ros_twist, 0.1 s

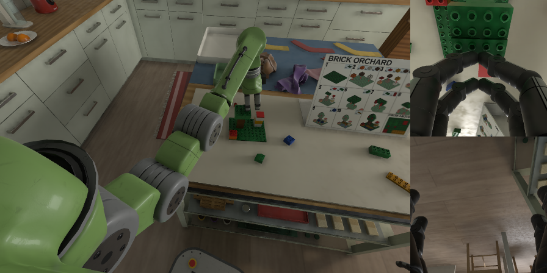R 306 -528 824, 3 -21 -98, 99 12 0, 126, tips 18 -74 147, 18 74 147, -18 74 147, -18 -74 147. L 682 78 998, 7 -20 -98, 95 32 0, 0, tips 18 5 147, 18 -7 147, -18 -6 147, -18 6 147. Base. Head 24 52. Camera 103 29 1510, 56 25 -79, 40 -92 0

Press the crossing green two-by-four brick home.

right_twist: {linear: {x: 0.000, y: 0.000, z: 0.000}, angular: {x: 0.00, y: 0.00, z: 0.00}}
right_gripper: {position: 0.126}
right_thumb: {thumb_x: 0.000, thumb_y: 0.000, thumb_z: 0.000}
right_index: {index_x: 0.000, index_y: 0.000, index_z: 0.000}
right_middle: {middle_x: 0.000, middle_y: 0.000, middle_z: 0.000}
right_ring: {ring_x: 0.000, ring_y: 0.000, ring_z: 0.000}
left_twist: {linear: {x: 0.004, y: -0.003, z: -0.031}, angular: {x: 0.00, y: 0.00, z: 0.00}}
left_gripper: {position: 0.000}
left_thumb: {thumb_x: 0.000, thumb_y: -0.029, thumb_z: -0.017}
left_index: {index_x: 0.000, index_y: 0.040, index_z: -0.024}
left_middle: {middle_x: 0.000, middle_y: 0.045, middle_z: -0.024}
left_ring: {ring_x: 0.000, ring_y: -0.043, ring_z: -0.023}
cmd_vel: {linear: {x: 0.000, y: 0.000}, angular: {z: 0.00}}
head: {pan: 0.00, tilt: 0.00}
